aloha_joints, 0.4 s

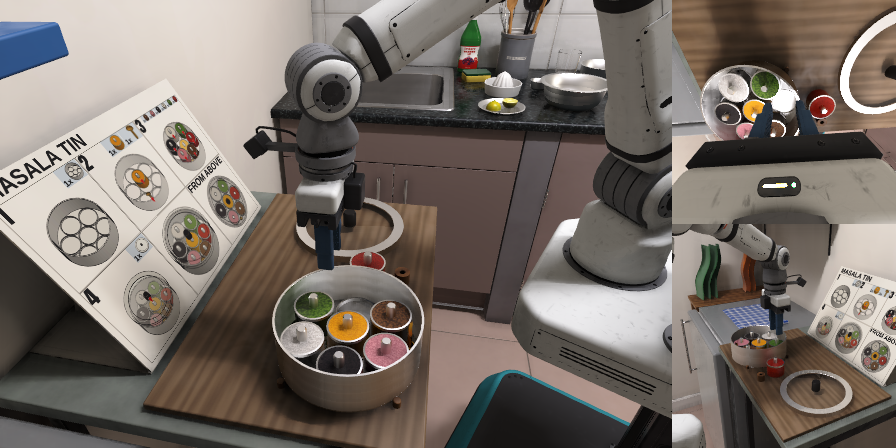R joints -54 21 97 0 62 29, 371 425 127, 0 0 -100, 41 -91 0, 33. Torso joints 443. Camera 72 793 490, 51 -65 -56, -80 -60 -3
[-0.939, 0.374, 1.689, 0.000, 1.074, 0.512, 0.30, 0.443]

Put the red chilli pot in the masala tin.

[-0.850, 0.248, 1.922, -0.001, 0.969, 0.423, 0.30, 0.443]
